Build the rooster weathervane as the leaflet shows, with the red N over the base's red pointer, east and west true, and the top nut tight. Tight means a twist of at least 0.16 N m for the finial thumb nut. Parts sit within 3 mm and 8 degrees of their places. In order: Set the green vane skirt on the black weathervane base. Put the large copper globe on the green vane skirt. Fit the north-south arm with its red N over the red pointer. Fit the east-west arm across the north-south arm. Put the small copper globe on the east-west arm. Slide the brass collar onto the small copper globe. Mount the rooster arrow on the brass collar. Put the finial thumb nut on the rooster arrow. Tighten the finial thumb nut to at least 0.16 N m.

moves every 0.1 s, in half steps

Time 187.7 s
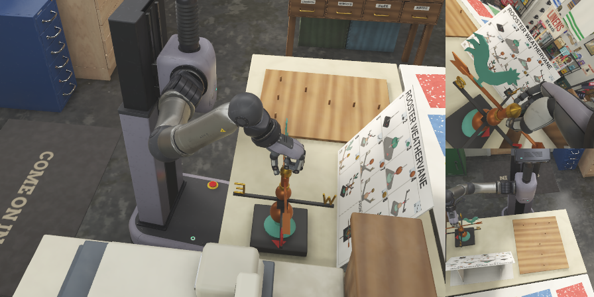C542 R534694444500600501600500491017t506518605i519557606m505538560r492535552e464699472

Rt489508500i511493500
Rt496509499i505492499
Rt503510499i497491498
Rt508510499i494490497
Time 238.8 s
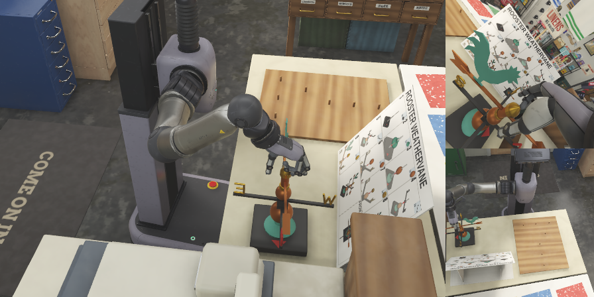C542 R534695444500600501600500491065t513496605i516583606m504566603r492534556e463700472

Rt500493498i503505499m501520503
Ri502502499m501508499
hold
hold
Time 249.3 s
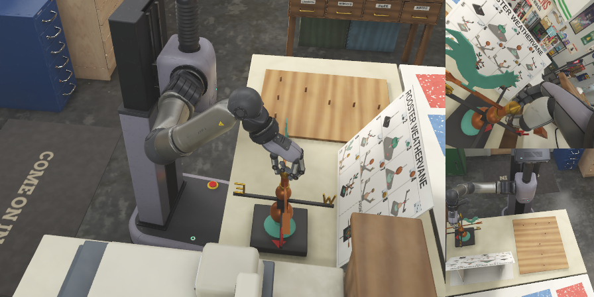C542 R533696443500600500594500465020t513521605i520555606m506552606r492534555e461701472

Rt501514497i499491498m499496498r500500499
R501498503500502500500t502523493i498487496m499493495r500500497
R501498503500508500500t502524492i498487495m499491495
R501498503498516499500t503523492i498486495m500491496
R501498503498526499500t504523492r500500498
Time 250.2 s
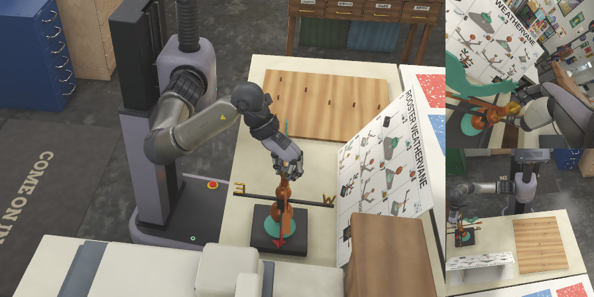C542 R533696443500600500583500444015t509525604i522553606m505552605r492534550e461701472

R502498501500536500500t508522493m500491496r500501498
R502498501499532502500t510524491i496485495m500491496r500501498
R500498500499530502500t511525491
R500498500500526500500t512525491r500501499
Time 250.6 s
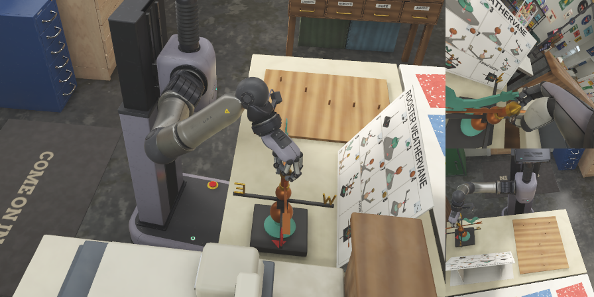C542 R533696443500600500571500430014t507525604i522552606m505551605r492535548e461701472

R500498500500522500500t513525491
hold
Rt515525490i495485494
hold
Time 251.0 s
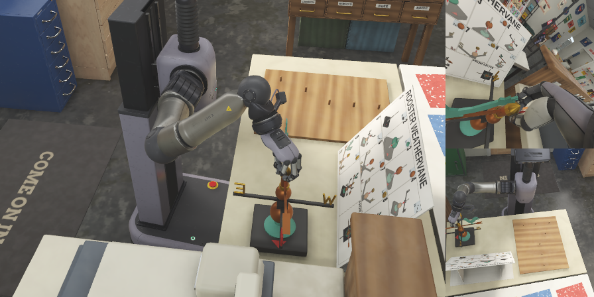C542 R533696442500600500564500423012t509526604i522553606m505547603r492536547e462700472

Rt513525490i496483493m500496498
hold
hold
R503498502
Rt514525490
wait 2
Rt509516495i497489496m500498499
Rt501503499i499498499m500500501
Rt500499500i500501500m500502500
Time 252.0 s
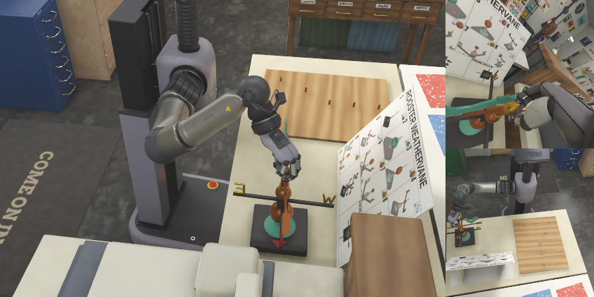C542 R532696442500600500564500423012t510525604i522553606m505546603r492536547e462700472

Rt500498500i500502500m500503500
Rt501497500i500504500m500504500
R502500504t502495500i500506500m500507501r500500501
Rt504489500i499510500m500514502r500499504
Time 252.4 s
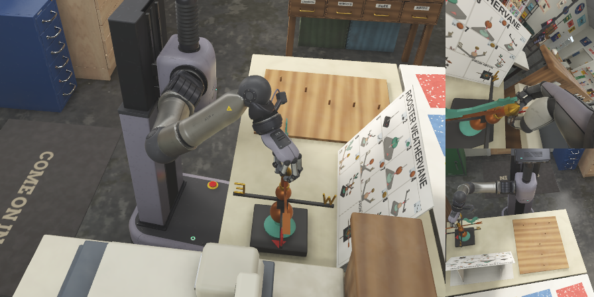C542 R533696442500600500564500423021t509521604i522557606m505551604r492536547e462700472

Rt505489500
Rt503494500m500509501r500499505
Rt501500500i499501499r500499504
Rm500502500r500499504
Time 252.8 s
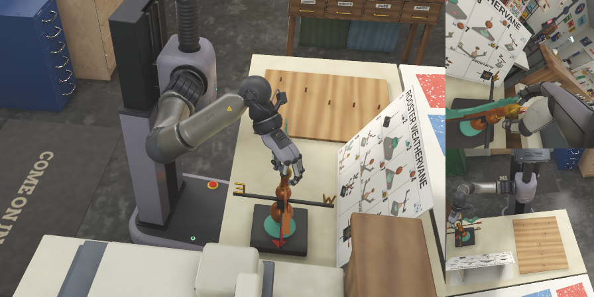C542 R533696443500600500564500423040t513512604i520565606m505563605r492534553e462700472

hold
hold
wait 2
R502498504500494500500
R504496505500488500500
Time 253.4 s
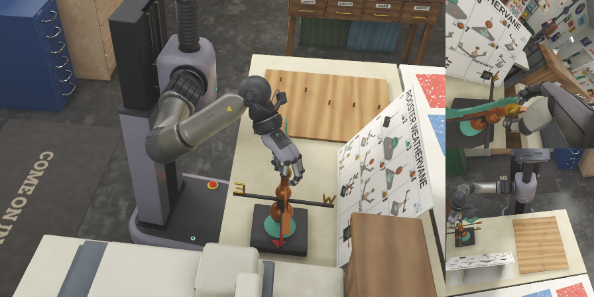C542 R533696443500600500564500423038t513514604i520564605m505564605r492534555e462700472

R504496505500478500500
R502496504500470500500t500501500
R502498504500462500500
R501498503500456500500
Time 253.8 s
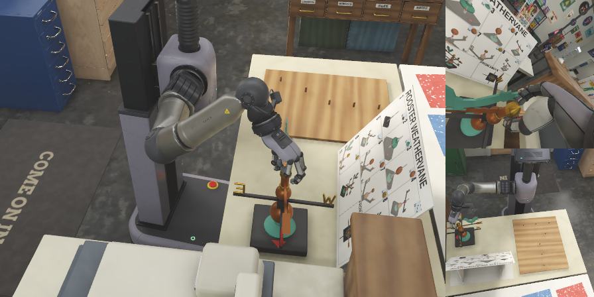C542 R533696443499600500575500434038t513514604i520564605m505564605r492534555e461701472

R501498503498454499500
R501498503500452500500
R502500504500452500500i500499500
R502500504500452500500
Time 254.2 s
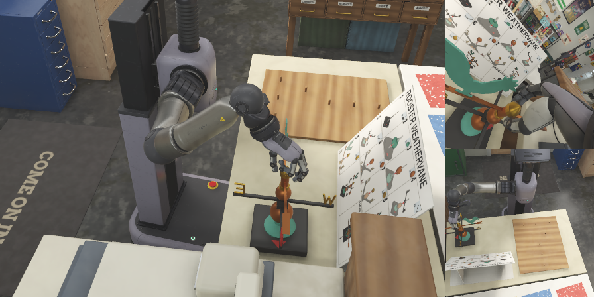C542 R533695443500600500590500457037t513514604i520564605m505564605r492534555e461701472

R502500504500456500500
R501498503500462500500i500501500
R501498503500470500500i500500501m500499500
R501498503500478500500
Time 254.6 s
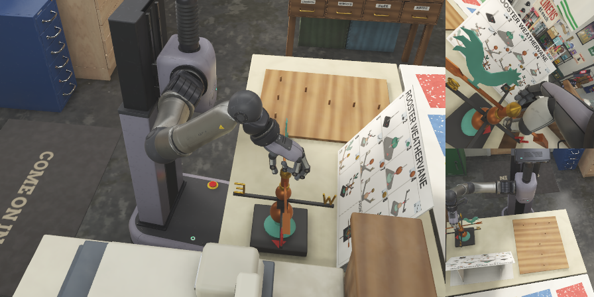C542 R534696443500600500597500477037t513514604i520564605m505564605r492534555e462700472

R501498503500486500500i500499500
hold
hold
hold
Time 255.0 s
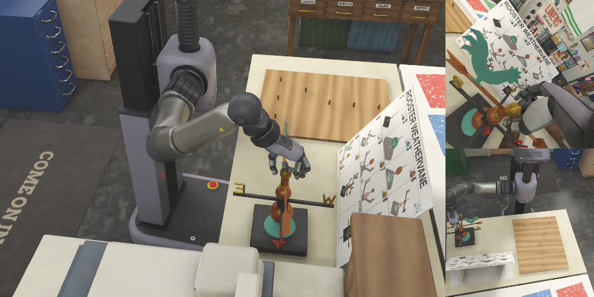C542 R534696443500600500599500485036t513514604i520563605m505564605r492534555e462700472

hold
Rt500505500i500495500m500495500
hold
Ri500495500m500495500
Rt499504500i500495500m500495500
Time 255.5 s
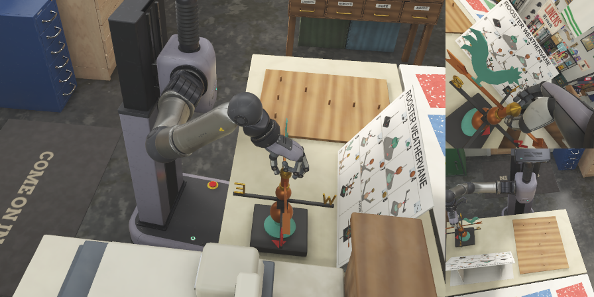C542 R534696443500600500599500485027t513519605i520558605m505558605r492534555e462700472

Rt499504500i500495500m500495500
Rt500504500i500495500m500495500
Rt500500499i500495500m500495500
Rt500499500i500500499m500495500
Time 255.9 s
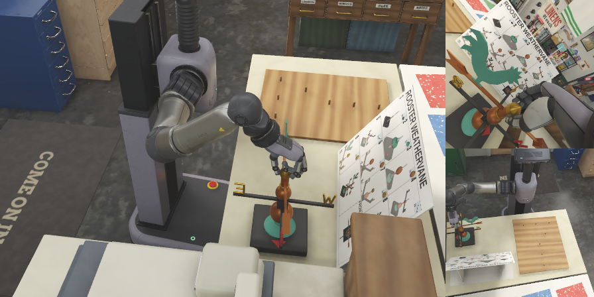C542 R534695443500600500599500485021t513520604i520554606m505553605r492534555e462700472

Rt500502500i500499500m500499500
Rt501512498i499495499m500497498r500500499
Rt502520494i499491497m500494496r500500497
Rt502518495i499491497
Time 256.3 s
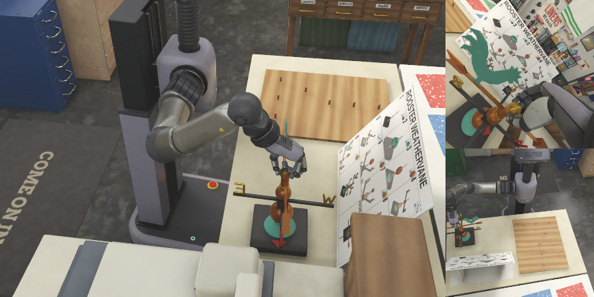C542 R534696443500600500599500485018t513523604i520554605m505552605r492534553e462700472

R501498503500504500500t502518495i498490497m500492497
R501498503498512499500r500500498
R501498503498522499500i498489497r500500498
R501498503500530500500t502518494r500500498
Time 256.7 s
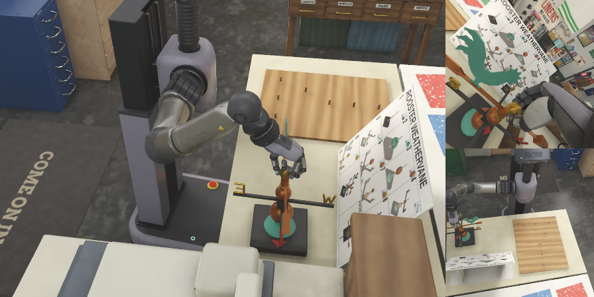C542 R534696443500600499597500478017t512523604i520553605m506552605r492534551e461700472

R502498501500534500500
R502498501500538500500r500500498
R502498501500540500500t505519494
R500498500500540500500t506522493i498490496m499490496r500501498
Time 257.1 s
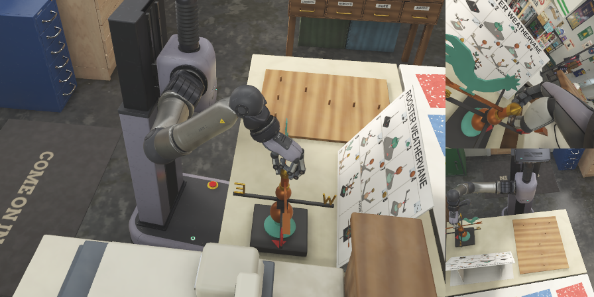C542 R534696443500600500590500457017t509523604i520552605m506552605r492534549e461701472

R500498500500540500500t508524492i498489496m499489495
R500498500500540500500t509525491r500501499
R500498500500538500500t511525491r500501499
R500498500500536500500
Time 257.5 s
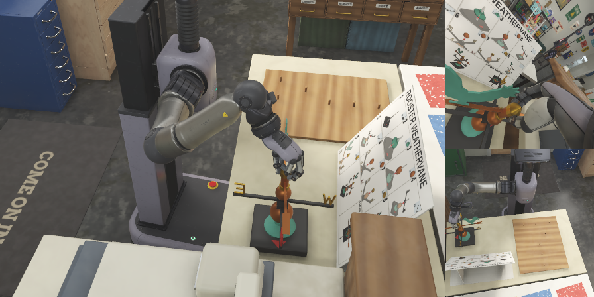C542 R534696443500600500579500438015t507523604i521551605m506552605r492535548e461701472

R499498502499534502500
R501498503499532502500t514524491i497489496m499489495r500501499
R502498504499528502500
R501498503500524500500
